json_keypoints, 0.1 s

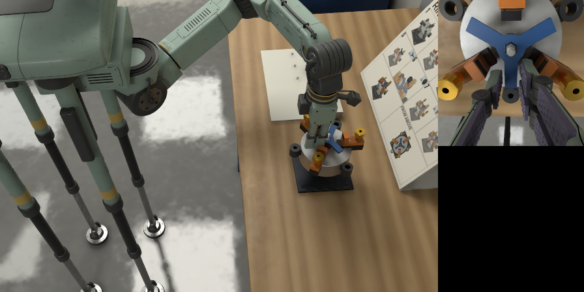R 644 -170 137, 0 0 -100, -2 -100 0, 20. Base. Camera 409 -854 1009, 1 61 -79, 100 -6 -4
{"arm": {"points": [643.5, -170.4, 257.0, 643.9, -150.2, 137.1, 643.2, -190.4, 137.0]}, "base": [0.0, 0.0, 0.000]}

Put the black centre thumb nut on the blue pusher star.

{"arm": {"points": [643.5, -170.3, 268.0, 643.9, -146.3, 148.0, 643.2, -194.3, 148.0]}}
